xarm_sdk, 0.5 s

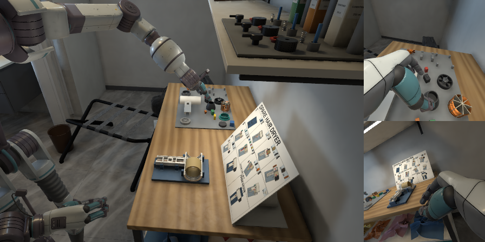R 383 4 67, 8 86 -50, 97 5 25, 6, tips 22 45 153, 30 71 155, 6 71 154. L 494 872 93, 49 35 -80, 64 -77 6, 54, tips 21 -8 153, 21 -109 155, 9 -54 93. Base. Camera 817 -338 728, -31 77 -56, 92 38 2
right.set_servo_cartesian([383.2, 3.5, 67.0, 153.6, -56.2, 115.6])
right.set_gripper_position(43)
right.move_thumb(21.6, 44.7, 153.2)
right.move_index(29.8, 71.2, 154.7)
right.move_middle(5.8, 71.0, 154.3)
left.set_servo_cartesian([494.1, 871.8, 92.7, 175.7, -37.0, 42.5])
left.set_gripper_position(383)
left.move_thumb(21.3, -7.7, 153.2)
left.move_index(21.1, -108.8, 154.6)
left.move_middle(8.8, -54.5, 92.8)
base.move(0.0, 0.0, 0.0)

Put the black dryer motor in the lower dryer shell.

right.set_servo_cartesian([383.4, 3.5, 66.9, 153.4, -56.2, 115.8])
right.set_gripper_position(45)
right.move_thumb(21.7, 45.2, 152.6)
right.move_index(29.8, 71.5, 154.8)
right.move_middle(5.8, 71.3, 154.6)
left.set_servo_cartesian([480.5, 915.7, 74.2, 180.2, -42.2, 34.3])
left.set_gripper_position(384)
left.move_thumb(21.3, -7.8, 153.2)
left.move_index(21.1, -108.4, 154.6)
left.move_middle(8.9, -54.6, 92.6)
base.move(-0.1, -0.1, 0.0)
